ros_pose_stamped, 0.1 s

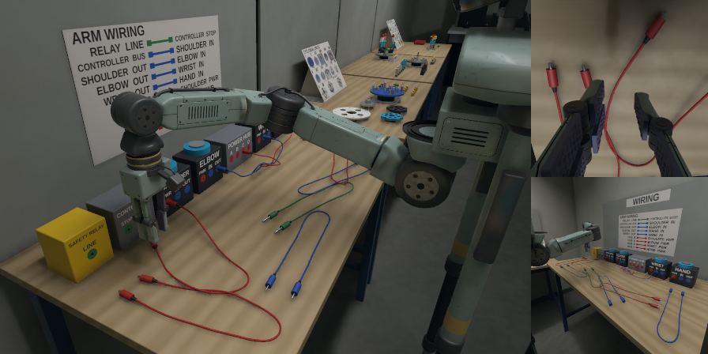R 701 341 106, 0 0 -100, 0 -100 0, 30. Base. Camera 208 787 547, 41 -79 -46, -88 -47 0
pose: {position: {x: 0.7011, y: 0.3413, z: 0.1060}, orientation: {x: 1.000, y: 0.001, z: 0.001, w: 0.000}}
gripper: {position: 0.0296}
base: {forward: 0.0000, left: 0.0000, turn_left: 0.000}

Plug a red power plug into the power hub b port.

pose: {position: {x: 0.7118, y: 0.3339, z: 0.1041}, orientation: {x: 0.999, y: -0.050, z: 0.001, w: 0.000}}
